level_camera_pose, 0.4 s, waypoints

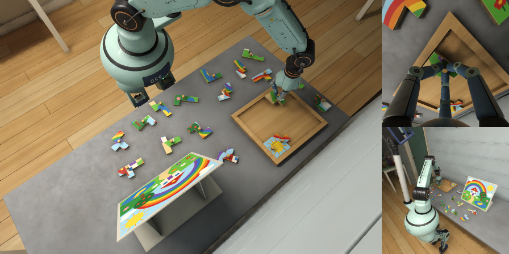R 361 884 561, 0 100 0, 73 0 -69, 8, tips 0 -12 146, 9 5 146, -11 6 146. Base. Camera 932, -2 91 42, 100 2 0
R590721390500600500573500431008t500500500i500500500m500500500 B500500500

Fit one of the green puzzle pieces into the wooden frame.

R590723390499600500572500431000t500505498i494496496m506497496
